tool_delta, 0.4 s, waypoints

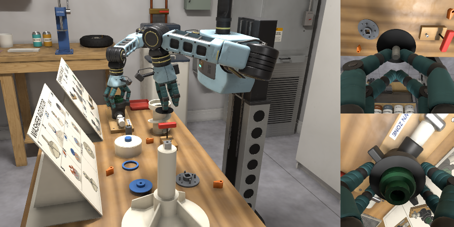R -232 477 1337, 0 100 0, -63 0 -78, 64, tips 20 -39 130, 19 41 131, -19 39 131, -19 -39 131. L 6 337 948, 20 98 5, -27 0 96, 7, tips 19 10 130, 19 -14 131, -19 -7 130, -19 4 130. Base. Camera 568, 1 37 93, 100 -2 0

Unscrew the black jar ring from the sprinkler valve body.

R500500500500500500531t499479500i500520500m500520500r500479500 L500500500500500500493t500495498i500510496m500509496r500492496 B500500500
